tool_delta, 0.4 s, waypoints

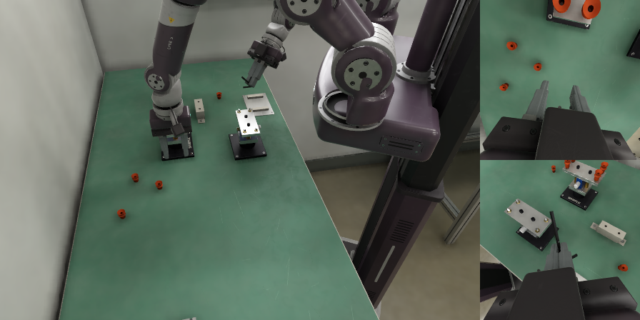R 32 583 990, -47 70 -54, -80 -8 59, 4. L -171 606 686, 0 100 0, 98 0 19, 40. Base. Camera 1554, 0 68 73, 100 1 0

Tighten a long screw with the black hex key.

R545489521525507546496 L500500500 B500500500
